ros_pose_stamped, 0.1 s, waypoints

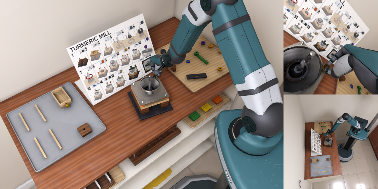R 281 -477 113, 0 0 -100, 40 -92 0, 2, tips 16 35 123, 16 60 125, 6 44 69. Base. Camera 430 361 1029, -6 -62 -78, -99 11 -1
pose: {position: {x: 0.2807, y: -0.4766, z: 0.1129}, orientation: {x: 0.979, y: 0.202, z: 0.000, w: 0.001}}
gripper: {position: 0.0019}
thumb: {thumb_x: 0.0161, thumb_y: 0.0353, thumb_z: 0.1227}
index: {index_x: 0.0160, index_y: 0.0603, index_z: 0.1252}
middle: {middle_x: 0.0064, middle_y: 0.0441, middle_z: 0.0687}
base: {forward: 0.0000, left: 0.0000, turn_left: 0.000}

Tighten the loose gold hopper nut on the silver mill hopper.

pose: {position: {x: 0.2802, y: -0.4760, z: 0.1104}, orientation: {x: 0.980, y: 0.201, z: -0.002, w: 0.000}}
gripper: {position: 0.0155}
thumb: {thumb_x: 0.0161, thumb_y: 0.0252, thumb_z: 0.1237}
index: {index_x: 0.0150, index_y: 0.0686, index_z: 0.1252}
middle: {middle_x: 0.0064, middle_y: 0.0438, middle_z: 0.0681}
